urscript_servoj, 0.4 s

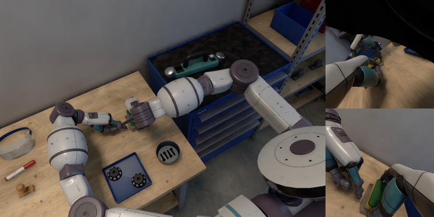R joints 137 -1 -94 87 -123 92 -83, 769 272 51, 13 -2 -99, 98 -16 13, 92, tips 24 0 153, 30 112 155, 5 112 154. L joints 126 57 -88 65 138 -93 -89, 782 405 12, -5 -20 -98, 18 96 -21, 0, tips 44 -96 117, 40 -135 149, 7 -50 80. Torso joints 282. Camera 121 438 1032, 51 -26 -82, -49 -87 -3
servoj([2.3838, -0.0219, -1.6345, 1.5142, -2.1511, 1.6101, -1.4442]) # right
rq_move(58) # right
set_thumb([0.024, 0.000, 0.153]) # right
set_index([0.030, 0.112, 0.155]) # right
set_middle([0.005, 0.112, 0.154]) # right
servoj([2.2026, 0.9864, -1.5377, 1.1428, 2.4131, -1.6214, -1.5614]) # left
rq_move(255) # left
set_thumb([0.044, -0.096, 0.117]) # left
set_index([0.040, -0.135, 0.149]) # left
set_middle([0.007, -0.050, 0.080]) # left
set_torso([0.282])

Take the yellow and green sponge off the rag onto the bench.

servoj([2.3851, -0.0205, -1.6378, 1.5148, -2.1592, 1.6027, -1.4485]) # right
rq_move(60) # right
set_thumb([0.024, 0.001, 0.153]) # right
set_index([0.030, 0.112, 0.154]) # right
servoj([2.2026, 0.9835, -1.5368, 1.1334, 2.4097, -1.6279, -1.5649]) # left
set_index([0.040, -0.136, 0.149]) # left
